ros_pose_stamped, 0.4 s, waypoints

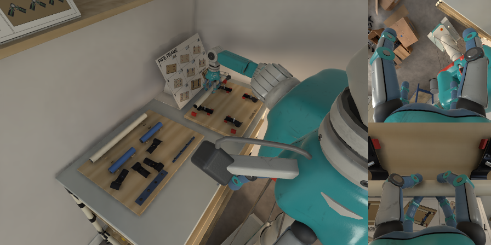R -226 -720 884, 0 0 -100, 89 -46 0, 37, tips 0 -25 123, 25 0 123, 0 25 123, -25 0 122. L 417 -17 1392, 0 0 -100, 0 -100 0, 126, tips 0 73 123, 73 0 123, 0 -73 123, -73 0 123. Base. Camera 546 -26 1616, -45 -55 -70, -78 63 0
right_pose: {position: {x: -0.2259, y: -0.7204, z: 0.8836}, orientation: {x: 0.855, y: 0.518, z: 0.001, w: 0.002}}
right_gripper: {position: 0.0367}
right_thumb: {thumb_x: 0.0000, thumb_y: -0.0254, thumb_z: 0.1226}
right_index: {index_x: 0.0254, index_y: 0.0000, index_z: 0.1230}
right_middle: {middle_x: 0.0000, middle_y: 0.0247, middle_z: 0.1229}
right_ring: {ring_x: -0.0249, ring_y: 0.0000, ring_z: 0.1224}
left_pose: {position: {x: 0.4171, y: -0.0171, z: 1.3925}, orientation: {x: -1.000, y: 0.000, z: 0.002, w: 0.001}}
left_gripper: {position: 0.1261}
left_thumb: {thumb_x: 0.0000, thumb_y: 0.0727, thumb_z: 0.1231}
left_index: {index_x: 0.0728, index_y: 0.0000, index_z: 0.1231}
left_middle: {middle_x: 0.0000, middle_y: -0.0728, middle_z: 0.1231}
left_ring: {ring_x: -0.0728, ring_y: 0.0000, ring_z: 0.1231}
base: {forward: 0.0000, left: 0.0000, turn_left: 0.000}

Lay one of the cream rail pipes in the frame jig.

right_pose: {position: {x: -0.2229, y: -0.7214, z: 0.8755}, orientation: {x: 0.855, y: 0.518, z: 0.010, w: 0.003}}
right_gripper: {position: 0.0220}
right_thumb: {thumb_x: 0.0000, thumb_y: -0.0127, thumb_z: 0.1176}
right_index: {index_x: 0.0057, index_y: 0.0000, index_z: 0.1149}
right_middle: {middle_x: 0.0000, middle_y: 0.0050, middle_z: 0.1140}
right_ring: {ring_x: -0.0073, ring_y: 0.0000, ring_z: 0.1147}
left_pose: {position: {x: 0.4170, y: -0.0168, z: 1.3925}, orientation: {x: -1.000, y: 0.000, z: 0.002, w: 0.001}}
